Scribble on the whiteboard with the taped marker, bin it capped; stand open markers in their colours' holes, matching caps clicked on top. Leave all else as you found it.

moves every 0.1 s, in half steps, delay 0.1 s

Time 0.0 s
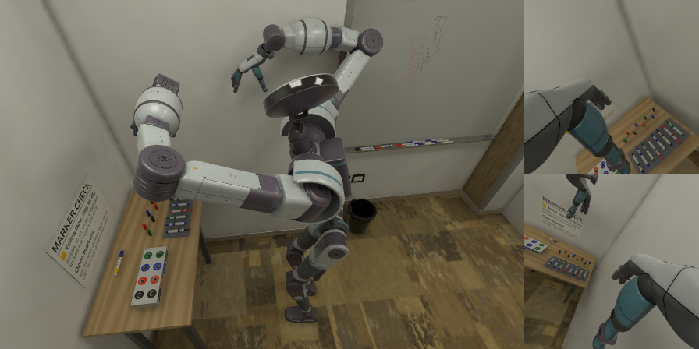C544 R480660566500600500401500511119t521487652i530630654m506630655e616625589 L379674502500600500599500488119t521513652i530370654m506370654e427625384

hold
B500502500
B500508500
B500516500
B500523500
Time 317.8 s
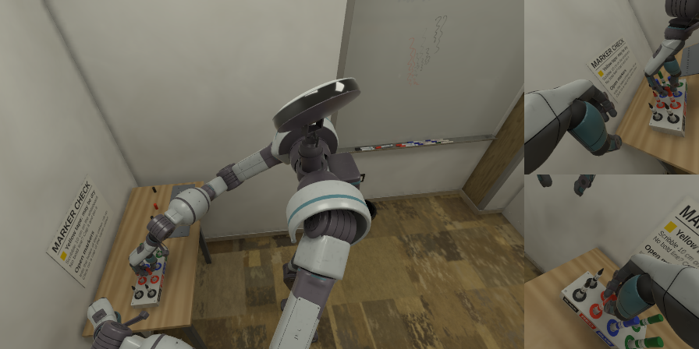C544 R364781401499600499405499468005t522545654i534572654m508569654e449749507 L358753342476595517572530438040t521472653i534412654m509412654e493732280

hold
hold
hold
hold
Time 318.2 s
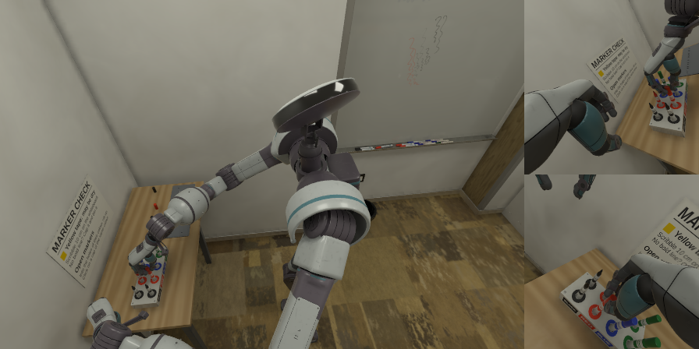C544 R364780401499600499405499468006t522545654i534572654m508570654e449748507 L358753342476595517572530438040t521472653i534412654m509412654e493732280

R500504500t499508497i499497499m500494497
R500508500t500503499i500499500m500498499
R500508500t500499500i500501500m500501500
R500498500
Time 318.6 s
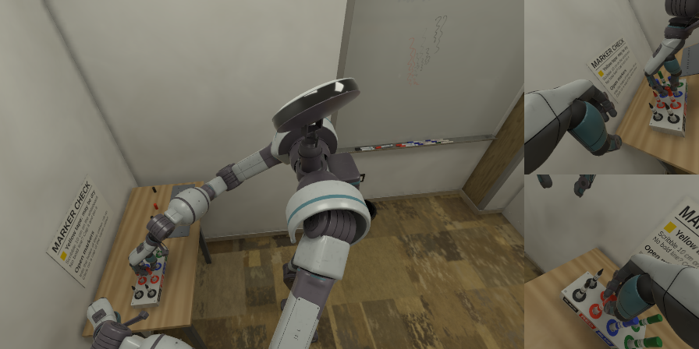C544 R364781401499600500405499468007t522544654i534572655m508570654e449749507 L358753342476595517572530438040t521472653i534412654m509412654e493732280

R500480500t500499500i500501500m500501500
R500464500i500501500
R499452503t500497500i500503500m500503500e482478503
R497450510t500493500i500507500m500508500
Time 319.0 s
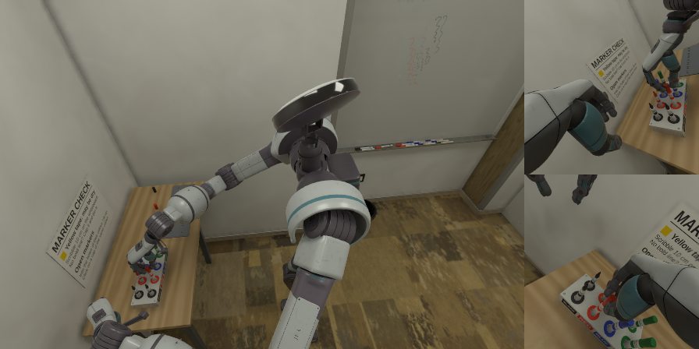C544 R364776401499600499405498468010t522542654i534574655m508572655e448747507 L358753342475595518572530438040t521472653i534412654m509412654e493732280

R489454543502502499500t500490500i500510500m500511500
R482466580t500490500i500511500m500511500
R475482602499504498500t500490500i499511500m500511500
R474496609499504498500t500492500i499508500m501508500e520484574
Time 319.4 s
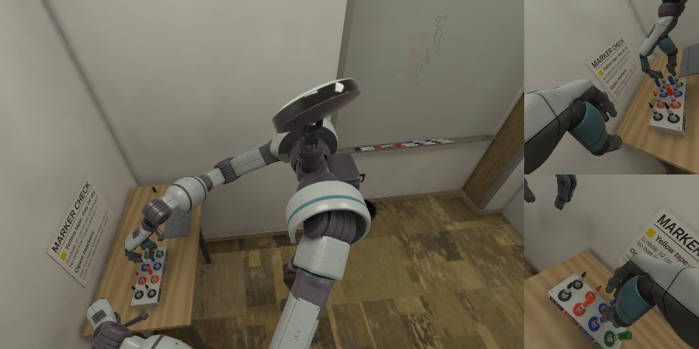C544 R361767412499600500405499469032t522532654i534585654m508584655e447743513 L358753342476595518572530438040t521472653i534412654m509412654e493732280

R474504609500504500500i500504500e525482574
R473504607500504500500
R474504605500504500500
R475510606499504498500
